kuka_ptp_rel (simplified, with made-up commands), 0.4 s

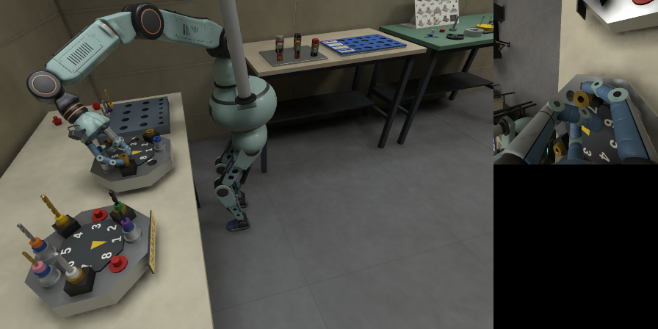R joints -48 57 50 31 85 63, 290 558 990, -60 22 -77, 71 -29 -64, 31, tips 0 29 103, 18 9 147, -19 11 146. Torso joints 288. Base. Camera -39 1194 1437, -3 -77 -63, -100 8 -5

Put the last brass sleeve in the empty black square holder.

PTP_REL {A1 0.07, A2 1.09, A3 0.30, A4 0.05, A5 -1.14, A6 -0.77}
GRIP(16.0)
